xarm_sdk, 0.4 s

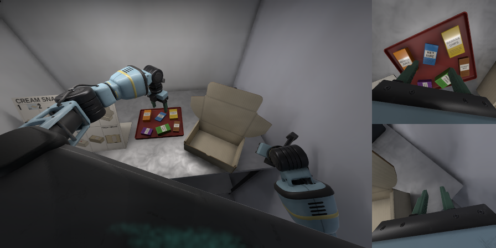R 499 -244 82, 57 -12 -81, -20 -98 0, 30. L 603 340 101, 0 1 -100, -21 -98 -1, 75. Base. Head 18 50. Camera 129 24 603, 61 20 -77, 31 -95 0
right.set_servo_cartesian([498.6, -243.7, 81.6, 179.8, -36.0, -11.4])
right.set_gripper_position(234)
left.set_servo_cartesian([603.5, 340.1, 100.7, -179.6, 0.3, -11.9])
left.set_gripper_position(579)
base.move(0.0, 0.0, 0.0)
head.move(17.9, 49.9)

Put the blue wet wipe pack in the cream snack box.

right.set_servo_cartesian([498.5, -243.8, 81.6, 179.8, -36.0, -11.4])
left.set_servo_cartesian([611.8, 355.4, 96.6, -179.8, 0.0, -8.9])
base.move(0.0, 0.1, 0.0)
head.move(17.8, 49.9)
